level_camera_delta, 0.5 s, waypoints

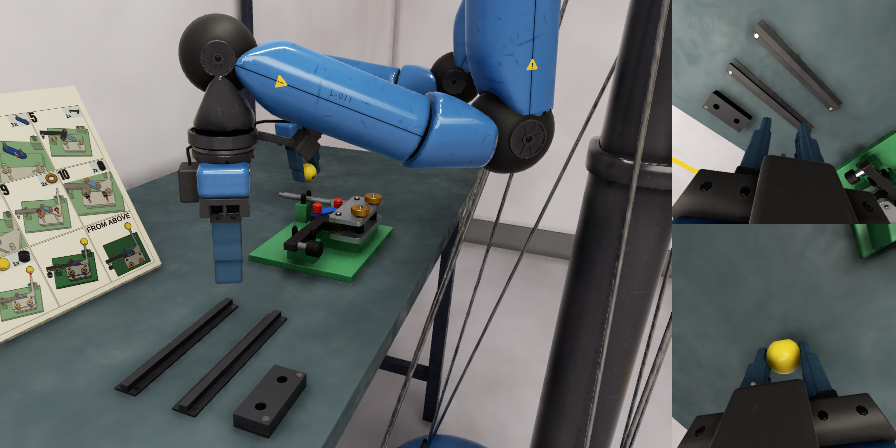R -56 320 1101, 14 98 13, -63 19 -75, 38. L -112 264 531, -1 100 0, -16 0 99, 32. Base. Camera 379, 1 37 93, 100 -3 0

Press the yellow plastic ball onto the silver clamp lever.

R440503416463476472463 L500500500500500500500 B500500500
